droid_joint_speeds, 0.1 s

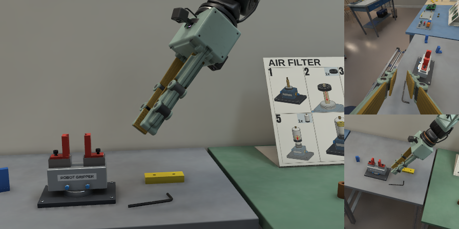R joints 65 39 115 61 50 51, 522 -518 170, 59 32 -74, 29 -94 -18, 32. Torso joints 155. Camera 597 257 336, -15 -97 -20, -99 15 0

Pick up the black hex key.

[0.05, 0.22, 0.35, 1.02, -0.29, -1.27, 0.82, 0.000]
